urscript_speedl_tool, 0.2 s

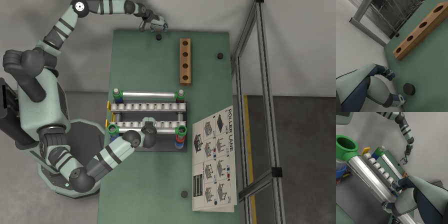R -66 1433 492, -1 100 0, 2 0 100, 22, tips 12 21 104, 20 56 106, 5 56 105, -8 36 47. L -22 1586 1109, 0 100 0, -99 0 -15, 49, tips 13 -8 105, 19 -70 106, 5 -70 106, -8 -33 55. Base. Camera 1656, 2 93 37, 100 -2 0

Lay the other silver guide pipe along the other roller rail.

speedl(in_tool([0.001, -0.004, 0.036, 0.00, 0.00, 0.00]), a=5) # right
rq_move(234) # right
set_thumb([0.000, 0.000, 0.000]) # right
set_index([0.000, 0.000, 0.000]) # right
set_middle([0.000, 0.000, 0.000]) # right
set_ring([0.000, 0.000, 0.000]) # right
speedl(in_tool([0.000, 0.000, 0.000, 0.00, 0.00, 0.00]), a=5) # left
rq_move(99) # left
set_thumb([0.000, 0.000, 0.000]) # left
set_index([0.000, 0.000, 0.000]) # left
set_middle([0.000, 0.000, 0.000]) # left
set_ring([0.000, 0.000, 0.000]) # left
set_base([0.000, 0.000, 0.00])
